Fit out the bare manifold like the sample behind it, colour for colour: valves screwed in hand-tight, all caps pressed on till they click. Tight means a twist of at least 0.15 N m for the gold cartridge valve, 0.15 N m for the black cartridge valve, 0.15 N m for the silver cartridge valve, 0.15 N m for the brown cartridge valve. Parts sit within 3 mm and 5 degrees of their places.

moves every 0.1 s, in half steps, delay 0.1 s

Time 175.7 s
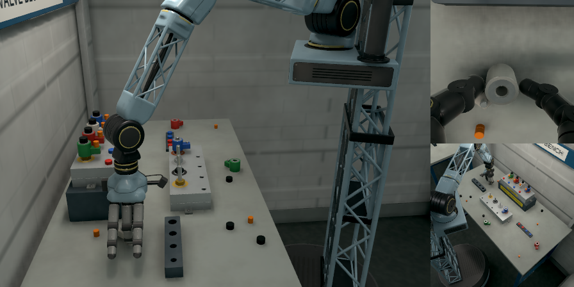C523 R447665480500600496507496400039t500468676i530625657m500530678r470624657e503504524

Rt500513496i500495504m500480493r500493506
R500500500t500521493i500493506m500469488
Rt500522493i500492506m500469488r500492506
R500496500i500492506m500469488r500492506
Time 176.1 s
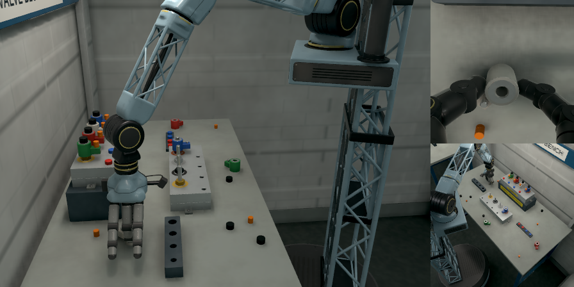C523 R447666480500600496507496400033t500470675i530620661m500527677r470619662e503504524

R500484500i500492506r500492506
R500466500i500492505r500492505
R501438504i500492505r500492505
R501416512i500492505r500492505e520430511
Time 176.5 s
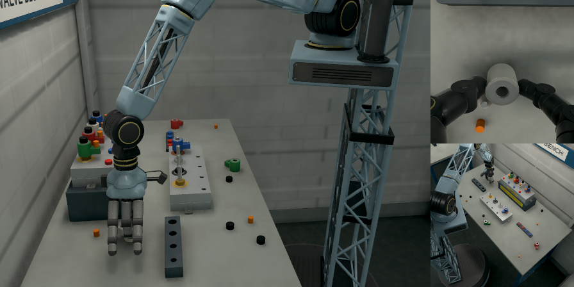C523 R447661480500600496507496400033t500470675i530609669m500527677r470609669e504502525

R504400524500502500500i500492505r500492505
R509398535500506500500i500492505r500492505
R511406549500524500500
R514420560501542498500
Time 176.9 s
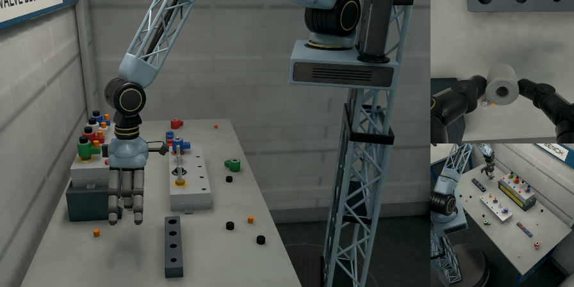C523 R448641485499600495503495400033t500470675i530600674m500527677r470600674e508485529

R519434572501558498500
R521446579501568498500
R524458593502578499500e540440512
R528468606502584499500e538446511
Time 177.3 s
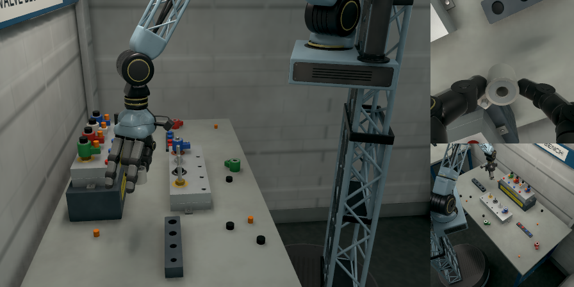C523 R452628501498600496460495408033t500470675i530598675m500527677r470598676e515468534

R531480618499588498500e529454515
R532490628499592498500e520464520
R533500634501596498500
R536504631501596498500
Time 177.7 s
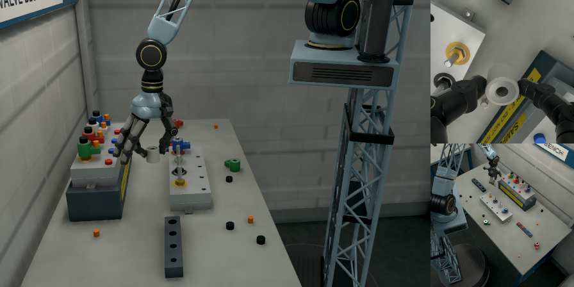C523 R458625526496600497412495453033t500470675i530598675m500527677r470598676e521458538

R538506629502596499500
R535508632502594499500
R530506629502590499500
R527506619501582498500e486498524
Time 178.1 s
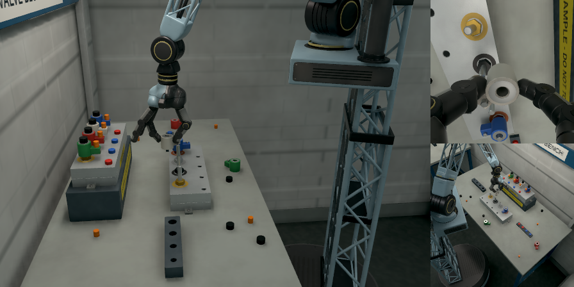C523 R466626554495600500402495521033t500470675i530598675m500527677r470598676e521454545

R523510597501564498500e481504522
R519516574502546499500e477508523
R512524544502526499500e475514517
R506526521500512500500e478518510
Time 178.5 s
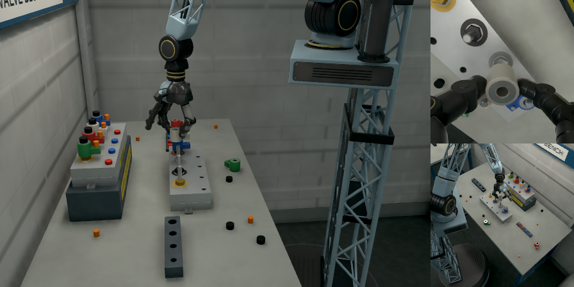C523 R470629572497600502421496561033t500470675i530598675m500527677r470598676e517454552

R503516505e488512501
Re498504499
R500498500
hold
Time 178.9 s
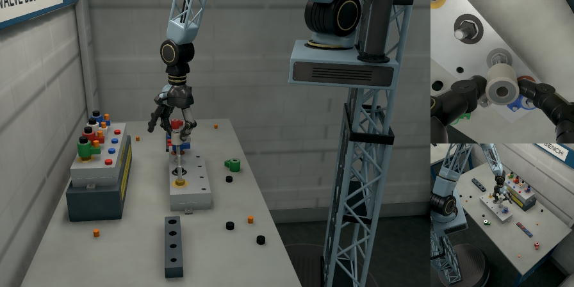C523 R471632574497600502422496563033t500470675i530598675m500527677r470598676e514456553

hold
hold
hold
R501500502
hold
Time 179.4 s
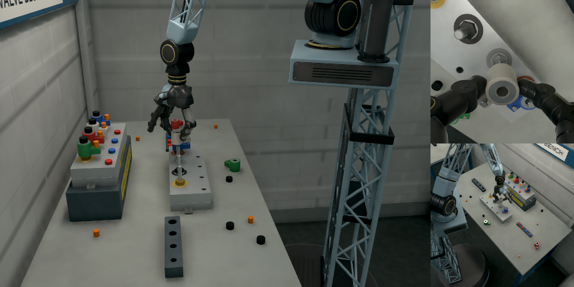C523 R471632574497600502422496563033t500470675i530598675m500527677r470598676e514456553

R500500500
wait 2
R502502501
R504506501500498500500
R504508501
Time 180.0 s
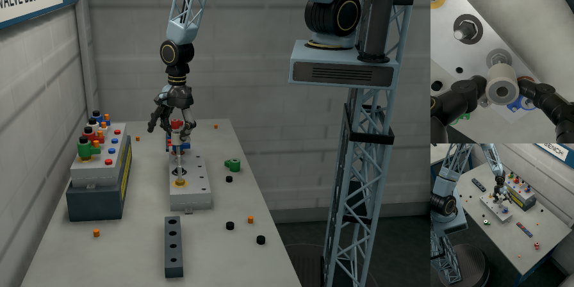C523 R471632574497600502422496563033t500470675i530598675m500527677r470598676e513456553

R502510499
R500510500
R501510502
R501510502
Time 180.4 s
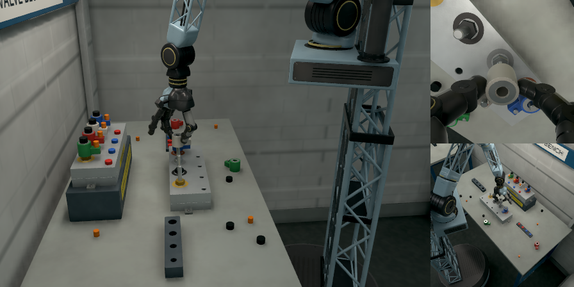C523 R471635574497600502422496562033t500470675i530598675m500527677r470598676e512458554

R500512500
R500512500
R500510500
R500510500
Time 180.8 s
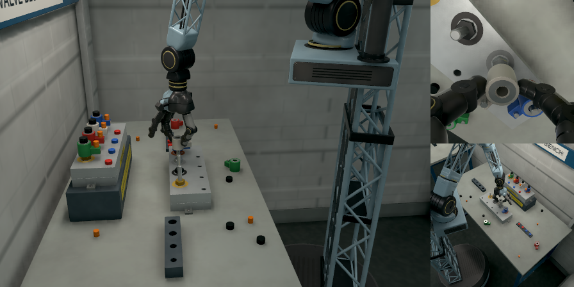C523 R471637574497600502422496562033t500470675i530598675m500527677r470598676e509459555

R500510500
R500510500
R500510500
R500510500
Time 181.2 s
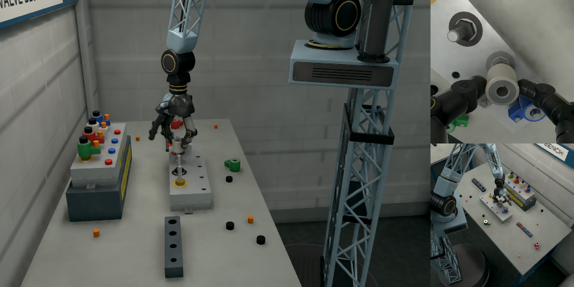C523 R471640574497600502422496562033t500470675i530598675m500527677r470598676e508461556

R498510501
R498510501
R500512500
R500512500
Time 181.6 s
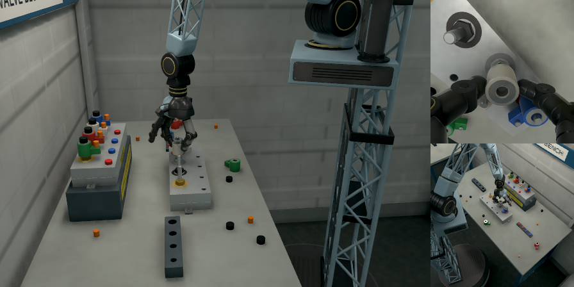C523 R471642574497600502422496562033t500470675i530598675m500527677r470598676e506463557

R500512500
R500510500
R500510500
R500512500
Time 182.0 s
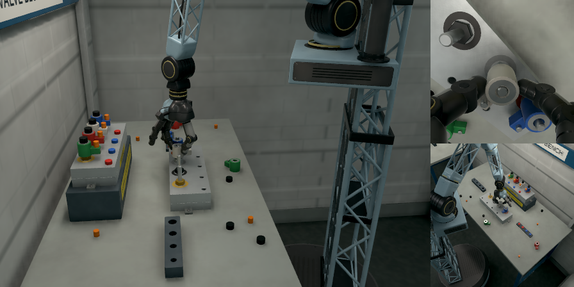C523 R471645574497600502422496562033t500470675i530598675m500527677r470598676e504465559

R500512500
R500512500
hold
R500506500
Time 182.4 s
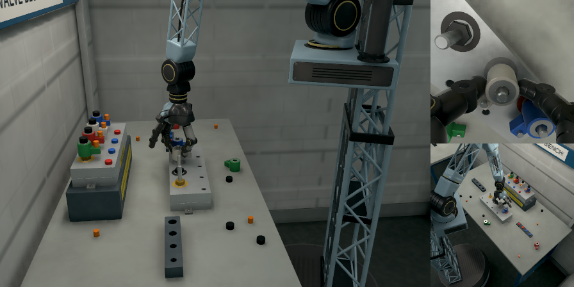C523 R471647574497600502422496562033t500471675i530598675m500527677r470598676e502466560

hold
R500500500
hold
hold
hold
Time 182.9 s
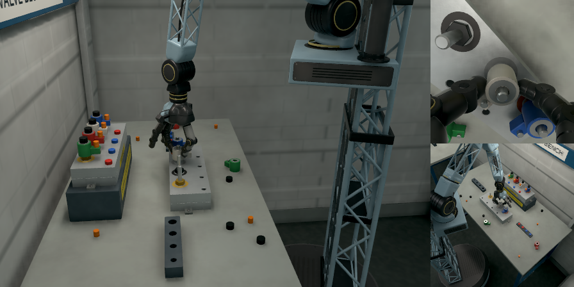C523 R471647574497600502422496562033t500471675i530598675m500527677r470598676e502466560

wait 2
Rt500518494m500473490
R502504501t500508498m500488497
Rt500499500m500500501
Rm500501500
R500502500t500499500
Rt500499500m500500499
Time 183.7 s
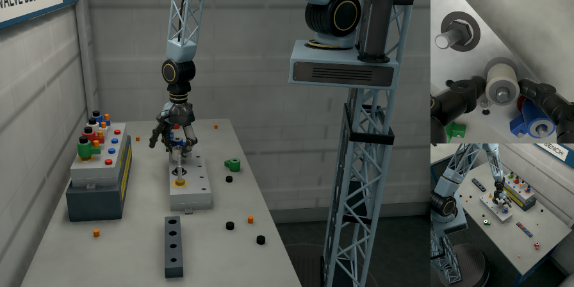C523 R471647574497600502422496562037t500469675i530598675m500529678r470598676e502466561

Rt500498500m500501500
R500496500t500494500i500506497m500506500r500506497
R500484500t500492500i500515491m500507500r500515491
R499468502t500498500i500515490m500502500r500519487
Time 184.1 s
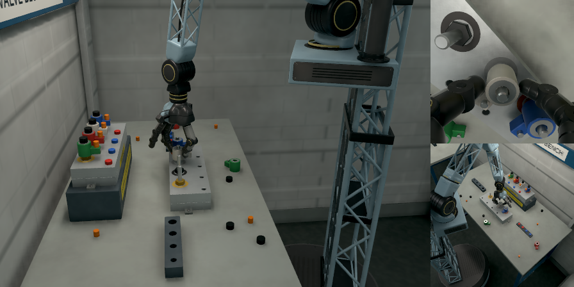C523 R471647574497600502422496562043t500466676i530601674m500532678r470601674e502466560

R498456517500494500500t500497500i500513491m500503500r500517488
R497452534500486500500t500497500i500513490m500503500r500512491
R491464558500466500500i500511491r500508493
R488478573500446500500r500505496
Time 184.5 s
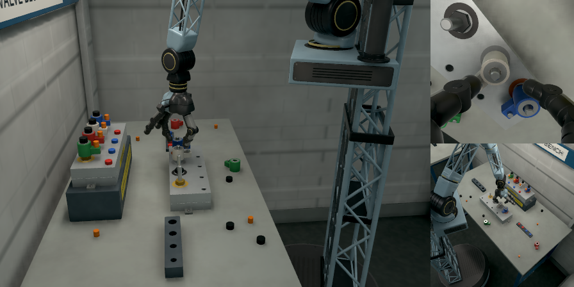C523 R471638578496600502417496556052t500461676i530618662m500536678r470621660e506460561

R488490582499438498500i500504496
R490498581500436500500r500505496
R491504577500436500500
R492508579500434500500r500502498
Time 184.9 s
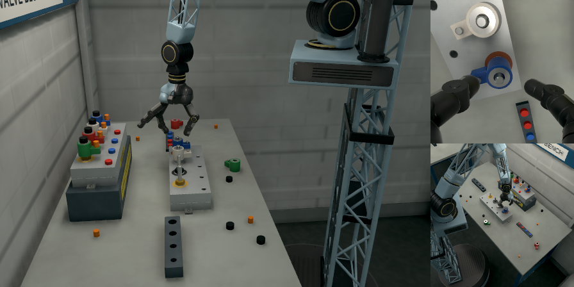C523 R468636595496600500401496513054t500460675i530624657m500538678r470624658e504456581

R487512584500430500500
R486514588500428500500
R485516593500424500500
R486518597500418500500
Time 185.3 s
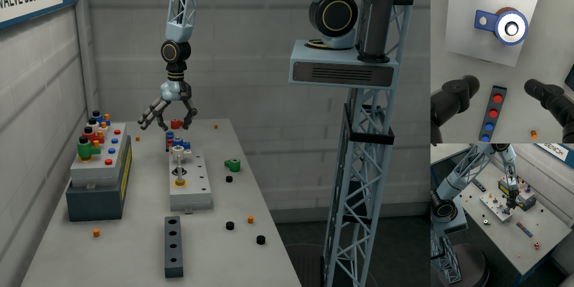C523 R466639613497600498408496461054t500460675i530624657m500538678r470625657e500458603

R485518601500416500500e499524608
R484516605500412500500e506526610
R483516608500408500500e512528615
R482516612498406501500e516532618
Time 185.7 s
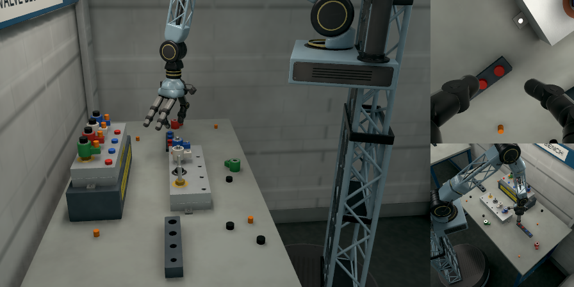C523 R462643634498600497450496414054t500460675i530624657m500538678r470625657e500463626

R480518615499404502500e523536618
R482518614501402502500
R484516614501402502500
R484516614500404500500
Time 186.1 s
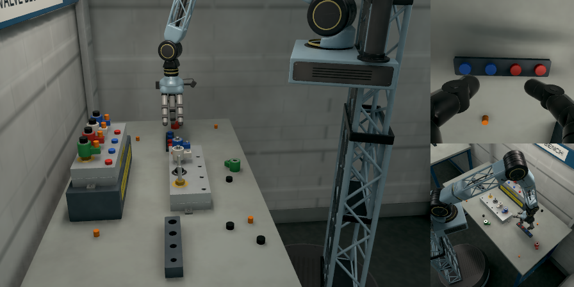C523 R459646658501600496519496402054t500460675i530624657m500538678r470625657e505471650

R486520611500406500500
R485520607501410502500
R485518601501414502500
R488518596501418502500
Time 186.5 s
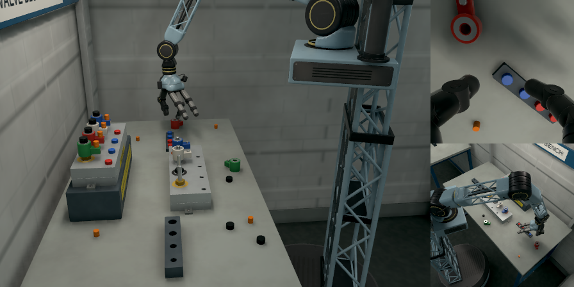C523 R456650681504600497577495436054t500460675i530624657m500538678r470625657e514482673

R491522583501432502500e542560574
R493526566501450502500e543562569
R496528538501472502500e533556553
R496524518501488502500e521540534
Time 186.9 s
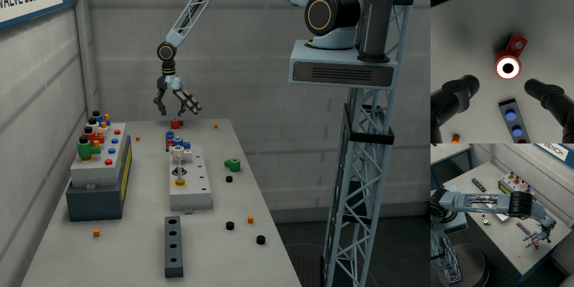C523 R454655698504600498597495477054t500460675i530624657m500538678r470625657e523495690

R497514503e508520514
R499504498e501504502
Re498500499
hold
